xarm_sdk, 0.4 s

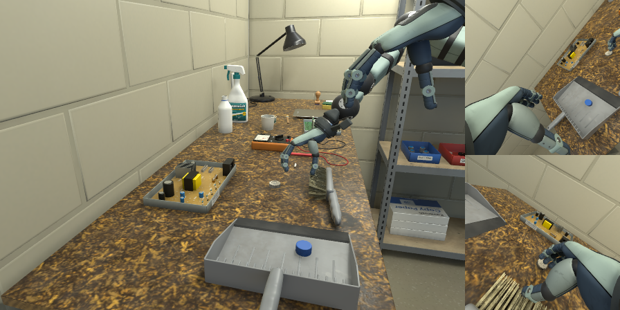R 597 -74 62, 4 35 -93, 100 3 5, 55, tips 12 5 104, 18 73 105, 4 73 106, -11 74 102. L 470 261 312, 1 0 -100, -100 0 -1, 81, tips 13 10 103, 18 -89 104, 3 -89 105, -11 -90 102. Camera 555 720 394, 26 -90 -35, -96 -27 -2
right.set_servo_cartesian([597.3, -74.0, 61.6, 176.8, -20.6, 92.6])
right.set_gripper_position(581)
right.move_thumb(12.4, 5.5, 104.5)
right.move_index(17.9, 72.9, 105.4)
right.move_middle(3.6, 73.3, 105.6)
right.move_ring(-10.6, 73.5, 102.1)
left.set_servo_cartesian([469.6, 260.6, 311.9, -179.5, -0.1, -90.0])
left.set_gripper_position(850)
left.move_thumb(12.6, 10.3, 103.3)
left.move_index(17.7, -89.0, 104.3)
left.move_middle(3.3, -89.5, 105.3)
left.move_ring(-10.6, -90.1, 102.1)

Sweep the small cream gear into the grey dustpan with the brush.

right.set_servo_cartesian([598.0, -71.9, 61.2, 178.7, -5.2, 90.3])
right.set_gripper_position(580)
right.move_thumb(12.2, 5.0, 104.2)
right.move_index(18.0, 72.9, 105.5)
right.move_middle(3.4, 73.9, 105.6)
right.move_ring(-10.2, 73.1, 102.1)
left.set_servo_cartesian([469.6, 261.0, 312.0, -179.5, -0.1, -90.0])
